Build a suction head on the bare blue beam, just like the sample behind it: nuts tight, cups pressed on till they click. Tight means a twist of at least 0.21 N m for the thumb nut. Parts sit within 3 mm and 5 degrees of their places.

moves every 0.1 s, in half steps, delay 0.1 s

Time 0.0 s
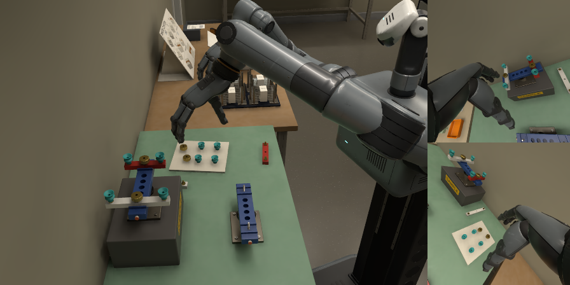C536 R500644544500600500407500464096t517487622i529606624m506607625r482607621e574657595 L487627444500600499593501536096t517513622i529394623m506393625r482393621e574600394

hold
B499500506
B496500520
L501500498 B493500539
R503498495 B490499554
L504498493 B488499562
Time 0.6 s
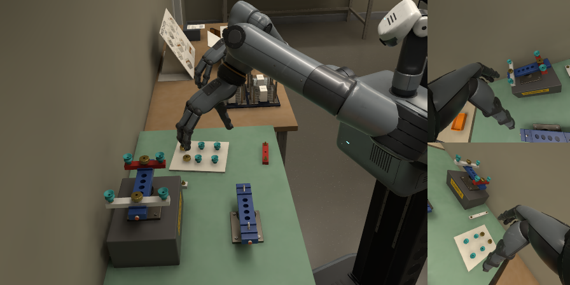C536 R497644535500600499409500458096t517487622i529606624m506607625r482607621e570657593 L492627434500600499590500543096t517513622i529394623m506393625r482393621e580600392

B488499561
R500498500 B490499551
R498500502 B493500537
B496500518
R498502504 L496502504
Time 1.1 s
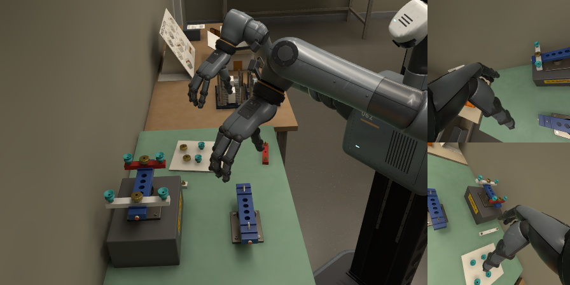C536 R494644511500600500419500441096t517487622i529606623m506607625r482607621e553657580 L508626410500600499581501559096t517513622i529394623m506393625r482393621e604600386

hold
L498500502
hold
hold
hold
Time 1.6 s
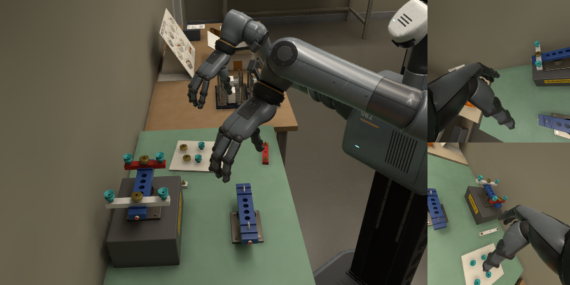C536 R494644512500600500419500441096t517487622i529606623m506607625r482607621e553657580 L508627411500600499581500559096t517513622i529394623m506393625r482393621e605600386

hold
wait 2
Rr501487501
Rr503461495
Rr505439469
Rr504448452
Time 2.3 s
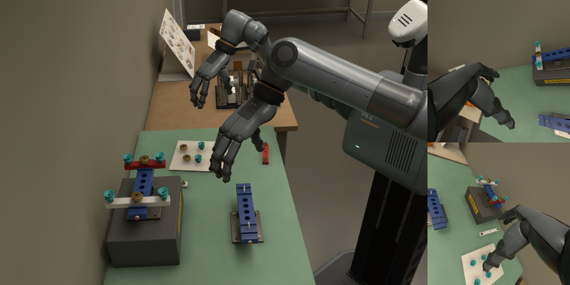C536 R494644511500600500419500441096t517487622i529606623m506607625r484580620e553657580 L508627411500600499581501559096t517513622i529394623m506393625r482393621e605600386

Rr501474453
hold
hold
R492504496500494500500t500501500i500499500m500499500r500500497 L517500479500496500500
R478512495500486500500t500506502i499494501m500493500 L535500457500494500500
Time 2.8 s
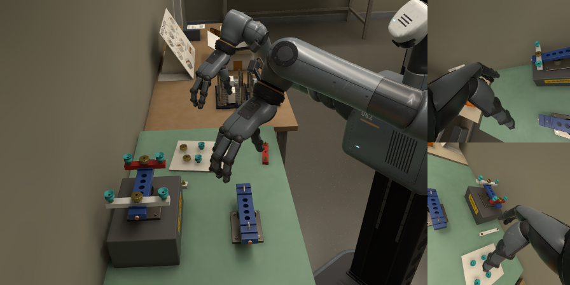C536 R494644511500600500419500441096t517487622i529606624m506607625r487540568e552657580 L508627411500600499581501559096t517513622i529394623m506393625r482393621e605600386

R462522487500478500500t500512502i499489501m500488500 L546500440500492500500
R447534482500472500500t500514502i499486501m500488500 L554498432500490500500
R435548480500470500500t500511500i499488500m500488500 L558498428500488500500
R427556480500470500500t500509499i499489500m500488500 L558500428500488498500
R423562481498470502500t500508499i499489500m500488500 L556500430500488498500
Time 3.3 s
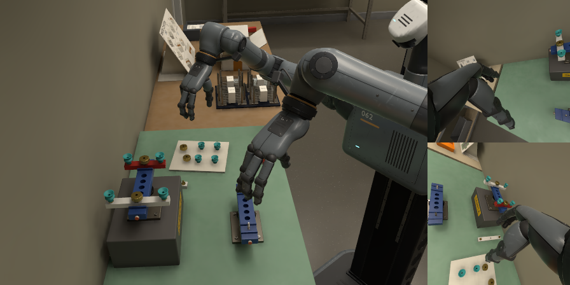C536 R480653507501600500435501424071t517503624i527589625m506591625r487540567e549655579 L522627393499600499575501567096t517513622i529394623m506393625r482393621e618601375

R425564478498470502500t500512500i499489500m500488500 L554500430500488498500
R427568478498468500500t500504500i500499500m500499500 L556500430500488500500
R427570480498468502500t500514499i500495499m500495499r500500498 L558498428500488500500
R429570480498470502500t500502500i500497500m500497500r500500499 L558498428500488498500
R431572480498470502500t500503500r500500501 L558500428500488498500
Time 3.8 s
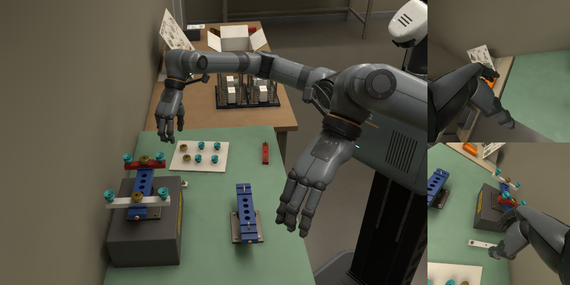C536 R460671503501600500460500408046t517516623i526579624m506580624r487540566e541648572 L537627374500600499567501575096t517513622i529394623m506393625r482393621e634603366

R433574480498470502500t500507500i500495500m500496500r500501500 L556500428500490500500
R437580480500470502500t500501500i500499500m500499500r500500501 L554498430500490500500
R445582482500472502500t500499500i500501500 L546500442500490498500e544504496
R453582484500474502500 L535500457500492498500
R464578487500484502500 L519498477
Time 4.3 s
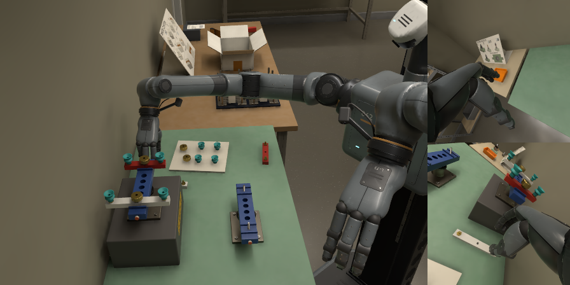C536 R443693498501600500486500401041t517518623i526576625m506576624r487540567e526658555 L551627356500600499559501581096t517513622i529394623m506393625r482393621e649606363

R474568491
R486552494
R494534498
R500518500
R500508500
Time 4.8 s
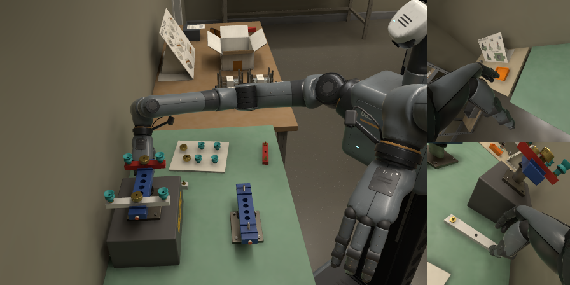C536 R438707497500600500491500400043t517517623i526576625m506576624r487540567e522664544 L553627355501600499558500581096t517513622i529394623m506393625r482393621e651607363

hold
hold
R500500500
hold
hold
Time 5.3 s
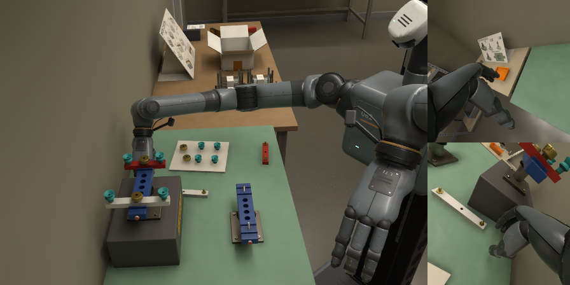C536 R438708496500600500491500400043t517517623i526576625m506576624r487540567e522664544 L553627355501600499558500581096t517513622i529394623m506393625r482393621e651607363

R504500502t500497500i500503500m500503500
R506500504t500492500i501508500m500509500
R510500506500502500500t500486500i501513500m500514500
R516502505t500483500i502517500m500517500
R520502505500502500500t500484500i501515500m500516500
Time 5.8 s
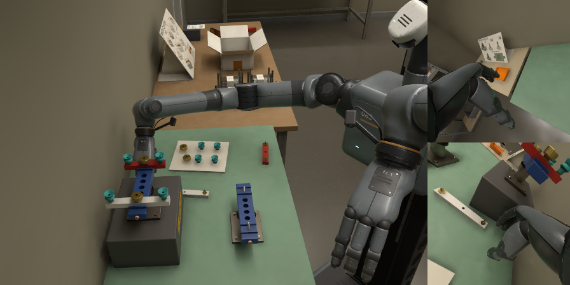C536 R440708497500600500490500401063t517507624i527586625m506587625r487540567e523665546 L553627355501600499559500581096t517513622i529394623m506393625r482393621e651607363

R526500505500502500500t500489500i501510500m500510500
R530502505
R530504503498502500500
R528504503498504500500
R526504503
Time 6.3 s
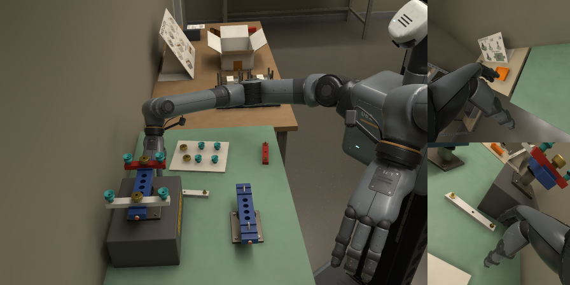C536 R447709498499600500488500401090t517493624i528600625m506600625r487540567e529665555 L553627355501600499559500581096t517513622i529394623m506393625r482393621e651607363

R524504503500502498500e515490524
R520506503
R516506503500502500500
R512506502500502500500
R508506502
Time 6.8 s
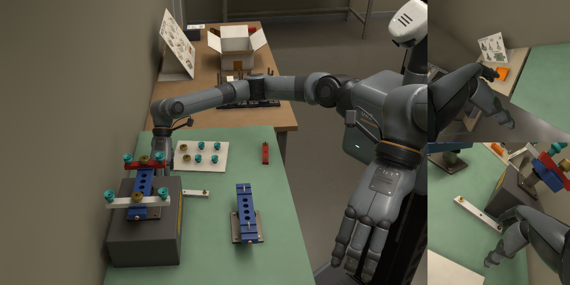C536 R453710499500600500486500401090t517493624i528600625m506600625r487540567e533664561 L553627355501600499559500581096t517513622i529394623m506393625r482393621e651606363

R504506502
R502508500
R502512500
R500516500
R500516500
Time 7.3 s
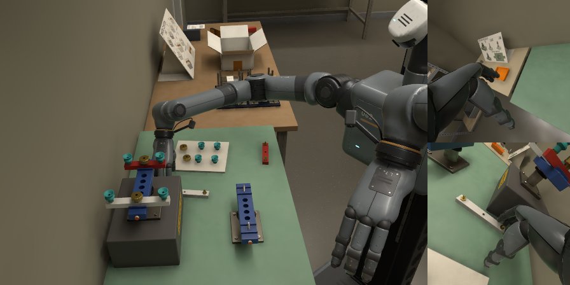C536 R453713499500600500486500401090t517493624i528600625m506600625r487540567e534665562 L553627355501600499559500581096t517513622i529394623m506393625r482393621e651606363

R500516502
R502518502
R500518502
R500518502
hold
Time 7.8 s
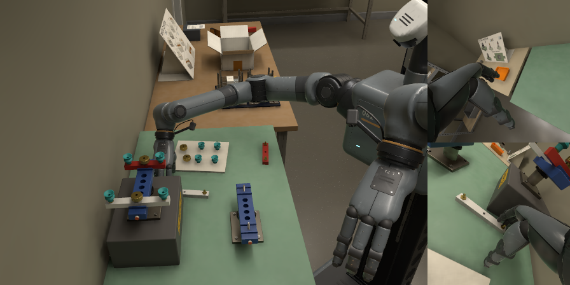C536 R453714499499600498485498401090t517493624i528600625m506601624r487540567e534666562 L553627355500600499559501581096t517513622i529394623m506393625r482393621e651606363

hold
R500506500t500505500i500495500m500498501
R500498500t500511500i499489500
R500498500t500511500i499488500
R502500502t500510499i499493500
Rt500510500i500504500 L502498500
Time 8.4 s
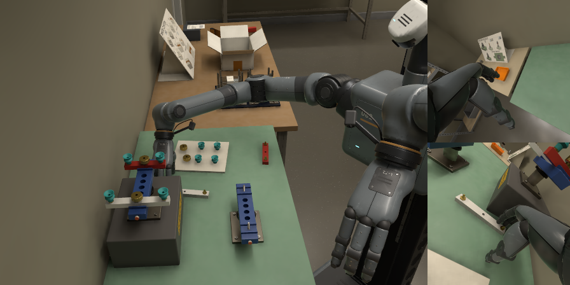C536 R453713499500600499486499401076t517503624i528591625m506599625r487540567e534666562 L553627355501600499558500581096t517513622i529394623m506393625r482393621e651606363

R502500504t500512500
R502500504t500506500i500495500m500496500r500500499
R502500504t501513499i499486500m500490500r500500497
R502500502t502523495i498480499m500484499
R502500502t502526494i499482499m500484499r500500497
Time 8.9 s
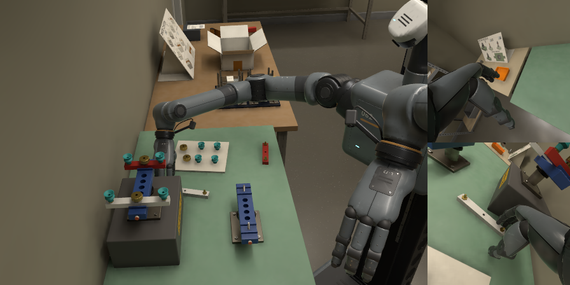C536 R454713500500600500486500401058t517516624i527588625m506595625r487540566e534665563 L553627355501600499559500581096t517513622i529394623m506393625r482393621e651606363

R502502502t501518495i499489499m500490499r500500497
R502502504t500502500i500497500m500498500r500500497
R502500504t498478505i500505501m500496501r500500504
R504500502i501506501
R504502502i501506500
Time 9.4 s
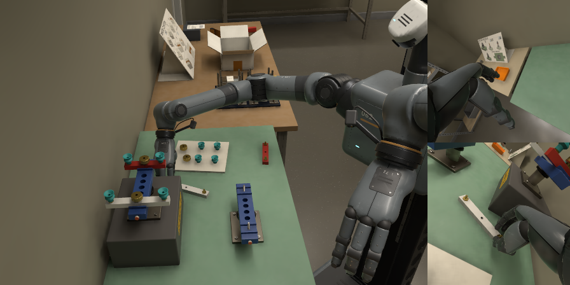C536 R454713500500600500486500401025t518534621i526573624m506580624r487540562e535665563 L553627355501600499559500581096t517513622i529394623m506393625r482393621e651606363

R502500502i500504500
R502500502
R502498502i500499500
R500492500500504500500i500498500
R500488496500508500500i500497500
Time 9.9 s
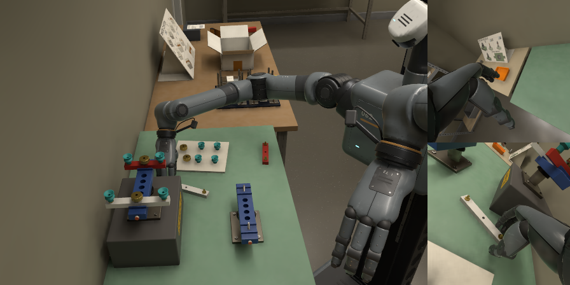C536 R455713501500600500486500401044t517517624i526579625m506576625r487540567e535665564 L553627355501600499559500581096t517513622i529394623m506393625r482393621e651606363

R506482490500510500500
R509480484500510500500
R511484480500508500500
R513490480500508500500
R510494486500510500500
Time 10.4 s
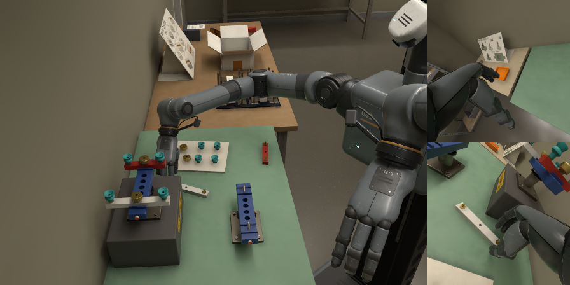C536 R457709498500600500478500403042t517517624i526576625m506576625r487540567e536663566 L553627355501600499559500581096t517513622i529394623m506393625r482393621e651606363

R506496492500508500500
R504498496500504500500
R502500496
hold
hold
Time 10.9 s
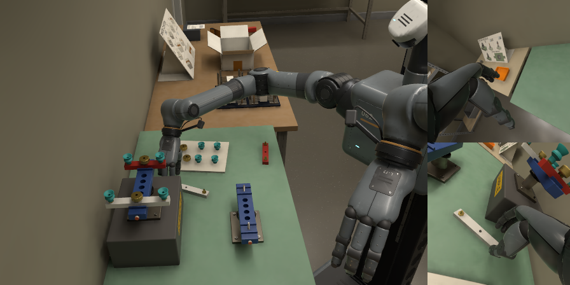C536 R458708495500600500472500404042t517517624i526576625m506576625r487540567e537662567 L553627355501600499559500581096t517513622i529394623m506393625r482393621e651606363

hold
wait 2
R502506502500510500500t500505500i499495500m500495500
R500512504500520500500
R500520504500520500500i499494500m500495500e508490512
R500522504500516500500t500504500i499494500m500495500e506496508
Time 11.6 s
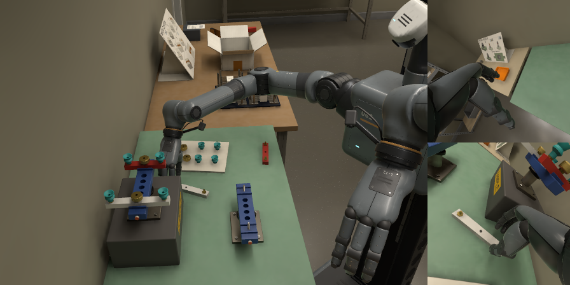C536 R458710495500600500465500406036t517520624i526573625m506573625r487540567e539661568 L553627355501600499559500581096t517513622i529394623m506393625r482393621e651606363

R500524502t500504500i499494500m500495500e506506504
R500524500t500504500i499494500m500495500e502508500
R500518500t500504500i499494500m500495500
R500510500t500504500i499494500m500495500
Rt500504500i500499500m500495500
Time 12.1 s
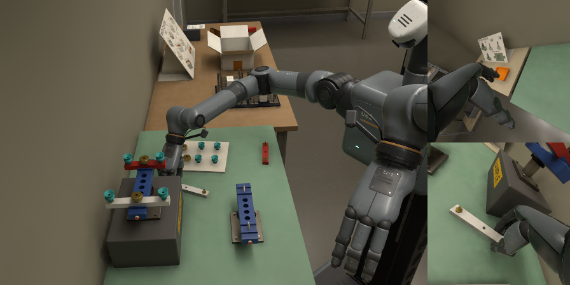C536 R458716496500600500459500409023t517526624i525564625m506566625r487540567e539662569 L553627355501600499558500581096t517513622i529394623m506393625r482393621e651607363

R502502500t500499500m500494500
Rt500502499i500496499m500499499
Rt501513496i499490497m500495497r500500498
Rt503526492i499486496m500491495r500500497
Rt504532488i499483494m500486494
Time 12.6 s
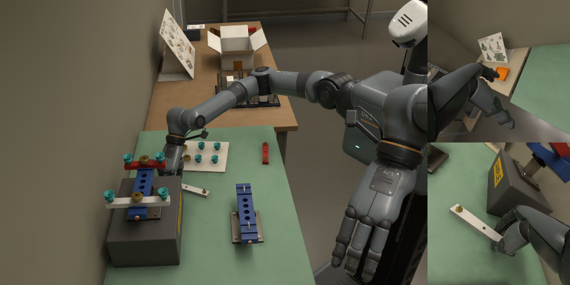C536 R458716496500600500459500409018t517527623i525562625m506562624r487540567e539662569 L553627355501600499559500581096t517513622i529394623m506393625r482393621e651607363

Rr500500497
Rr500500497
R500502502i499483493
Rm500486493r500500497
hold
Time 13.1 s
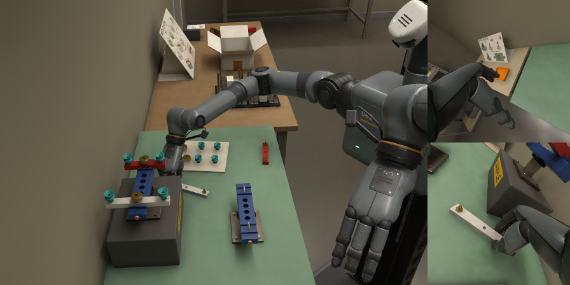C536 R458716496500600500459500409016t517529623i525561625m506561624r487540562e540662569 L553627355501600499559500581096t517513622i529394623m506393625r482393621e651607363

hold
R502494502r500501497
R508484504500498500500
R520464505500494500500
R536448507500488500500
R556432504500486500500m500487494r500501499
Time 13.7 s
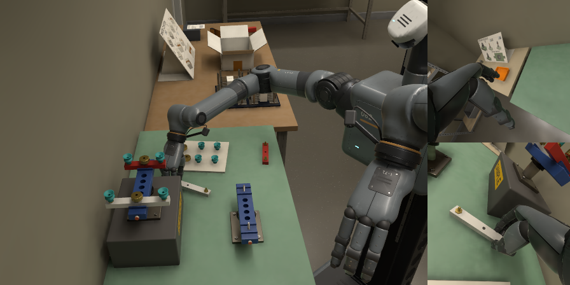C536 R460713497500600500460500408016t517529623i525561625m506561624r487541557e541660571 L552627355501600499559500581096t517513622i529394623m506393625r482393621e651607363

R568426498500486500500
R569424480500486498500
R565428460500484498500
R558436440500484498500
R551446424500484498500e475462483
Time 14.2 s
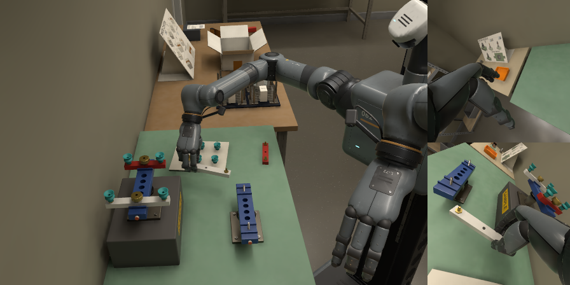C536 R477694493499600500473499404016t517529623i525561625m506561624r486542556e547651577 L553627355501600499559500581096t517513622i529394623m506393625r482393621e651607363

R545456410500486498500
R541464405500486500500e455464460
R537472403500486500500e446518452
R535478399498486500500e440554438
R536484395498484500500
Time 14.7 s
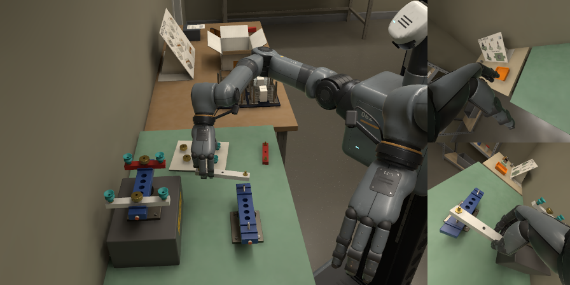C536 R489683469500600501486501401016t517529623i525561625m506561624r486542556e537645569 L553627354501600499558500581096t517513622i529394623m506393625r482393621e651607363

R539490397498484500500
R543494398498486500500
R543498402498488500500
R539506415
R532512431
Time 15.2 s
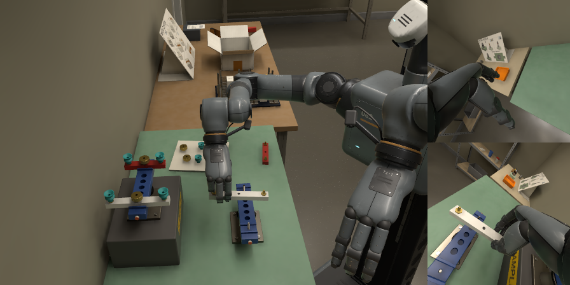C536 R499681441500600501500501400016t517529623i525561625m506561624r486542556e522657548 L553627355501600499558500581096t517513622i529394623m506393625r482393621e651606363

R520518453
R509522476
R504520492 L500500502
R502516500
R500510502
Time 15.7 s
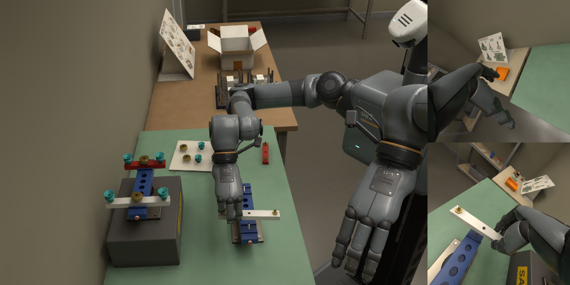C536 R504686430500600500501500400016t517529623i525561625m506561624r486542556e519662538 L553627355501600499558500581096t517513622i529394623m506393625r482393621e651606363

hold
R500502498
R500500498500500498500
hold
hold
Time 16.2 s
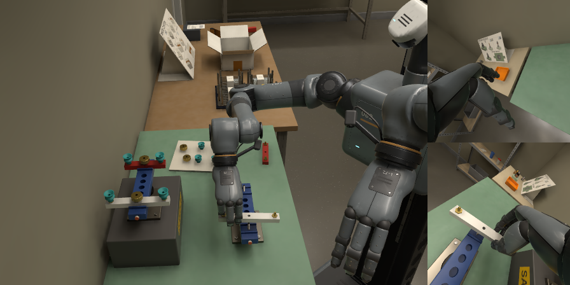C536 R504688430500600500501500400016t517529623i525561625m506561624r486542556e520663539 L553627355501600499559500581096t517513622i529394623m506393625r482393621e651606363

hold
L502498500
hold
R502504498500496500500
R502508496500494500500
R500508496
R500508498
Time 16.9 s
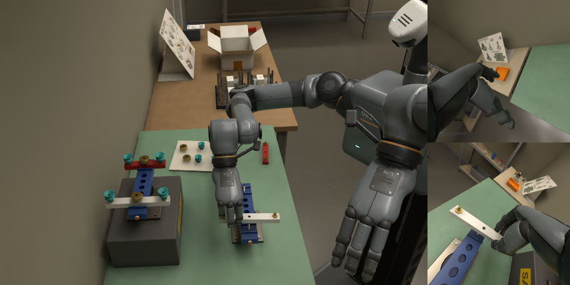C536 R504689429500600500503500400016t517529623i525561625m506561624r486542556e520663538 L553627355501600499559500581096t517513622i529394623m506393625r482393621e651606363

R500510500
R500510502
R500508502
R502508500
R502506500
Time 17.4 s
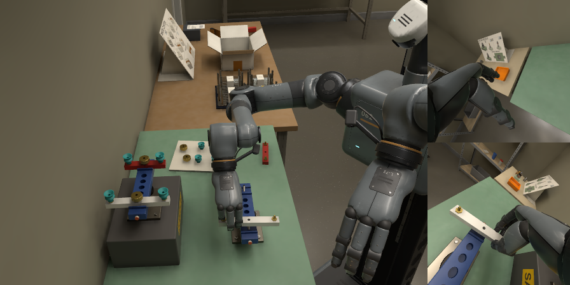C536 R504691429500600500503500400016t517529623i525561625m506561624r486542556e520664538 L553627355501600499559500581096t517513622i529394623m506393625r482393621e651606363

hold
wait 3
R500498500
R500496500
hold
hold
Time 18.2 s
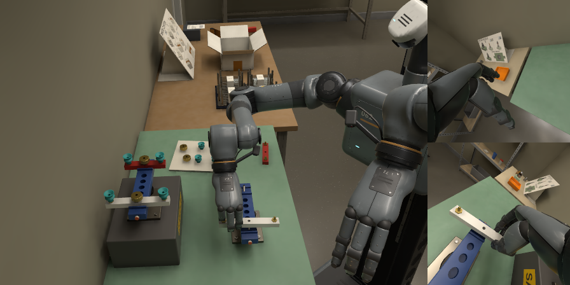C536 R504692429500600500503500400016t517529623i525561625m506561624r486542556e520665538 L553627355501600499559500581096t517513622i529394623m506393625r482393621e651606363

hold
R500508500
R500518500
R500518500
R500514500
R502510500
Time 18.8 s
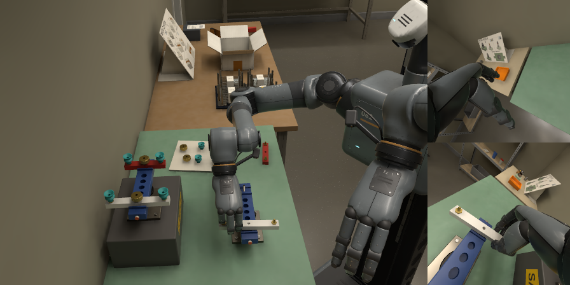C536 R504695429500600500503500400016t517529623i525561625m506561624r486542556e520666538 L553627355501600499559500581096t517513622i529394623m506393625r482393621e651606363

R502506500
R500504500
hold
hold
hold
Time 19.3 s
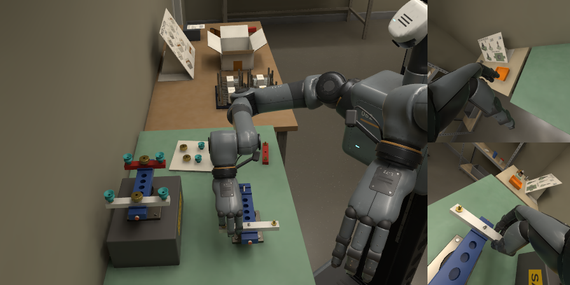C536 R504697429500600500503500400016t517529623i525561625m506561624r486542556e521666539 L553627355501600499559500581096t517513622i529394623m506393625r482393621e651606363

hold
Rt502516495i499491497m500494497
Rt499500500i500499500m500499500
Rt500499500i500501500m500501500
Rt500499500i500502500m500501500
Rt500499500i500502500m500502500
Rt500498500i500503500m500503500
Rt500492500i501509500m500509500r500499504
Rt501489500i501512500m500512500r500499505
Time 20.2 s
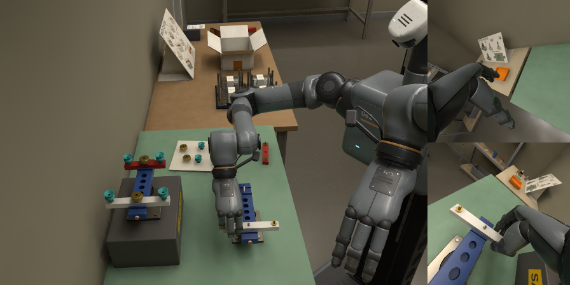C536 R504697429500600500503500400022t516526624i525564625m506564625r486542556e521666539 L553627355501600499559500581096t517513622i529394623m506393625r482393621e651606363

Rt500493500m500510500r500500506
Rt500497500r500499506
Rm500502500r500499505
hold
hold
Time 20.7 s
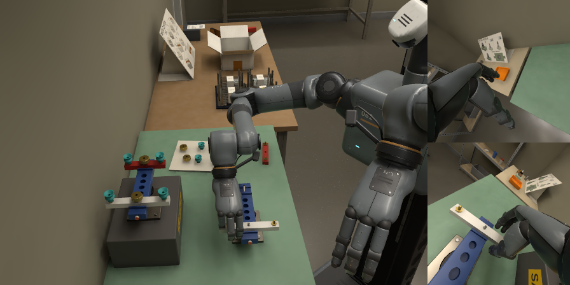C536 R504697429500600500503500400043t517517624i526576625m506576625r487541565e521666539 L553627355501600499559500581096t517513622i529394623m506393625r482393621e651606363

Rr500500501
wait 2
R502498500
hold
R500492502
R500482502
R500474500
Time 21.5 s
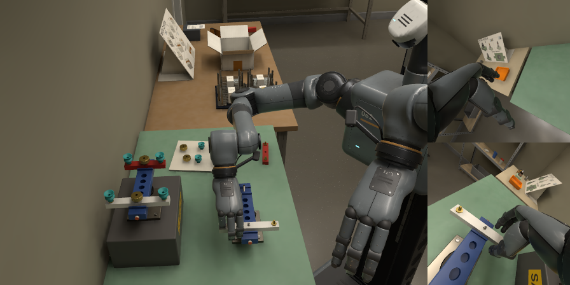C536 R504696429500600500503500400043t517517624i526576625m506576625r487540567e521666539 L553627355501600499559500581096t517513622i529394623m506393625r482393621e651606363

R500470500
R500474500
hold
hold
R500500500
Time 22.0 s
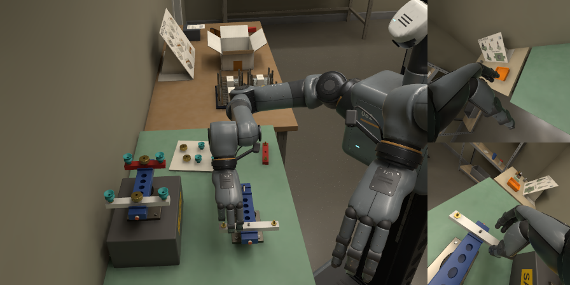C536 R504690429500600500503500400043t517517624i526576625m506576625r487540567e520664538 L553627355501600499559500581096t517513622i529394623m506393625r482393621e651606363

hold
R500498500 L500498500
R500490500e500488502 L500490500e500490500
R500480500e500476502 L500480500e500478500
R500470500e500466502 L500470502e502468500
R500460502e500462500 L502460502e500462500
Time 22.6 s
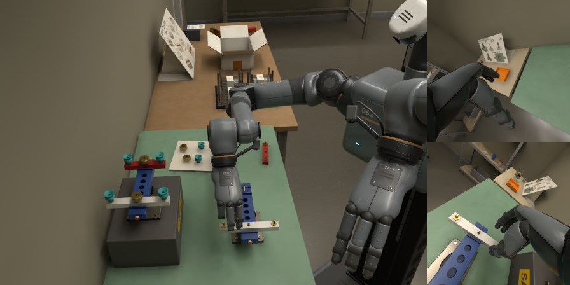C536 R504687429500600500503500400043t517517624i526576625m506576625r487540567e520661538 L553624355501600499559500581096t517513622i529394623m506393625r482393621e651604363

R500450500e500456500 L502450500e498458500
R502446500e498454500 L500448500e498454502
R500452500e500456500 L500454500e498458502
R500460500e500460500 L500458500e500462500
R500464500e500462500 L500462500e500462500
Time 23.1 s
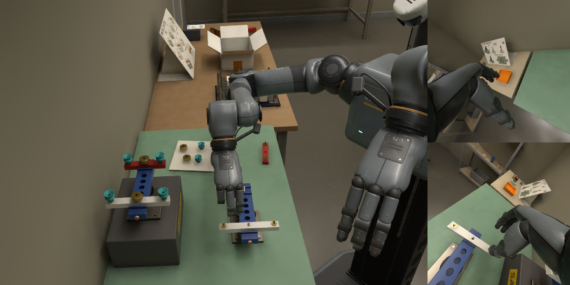C536 R504674429500600500503500400043t517517624i526576625m506576625r487540567e519650538 L553611355501600499558500581096t517513622i529394623m506393625r482393621e650593363

R500464500e500464500 L500464500e502462500
R500460500e500462500 L500462500e500462500
R500460500e500462500 L500460500e500462500
R500462500e500462502 L500462500e500462500
R500464500e500462502 L500464500e502462500
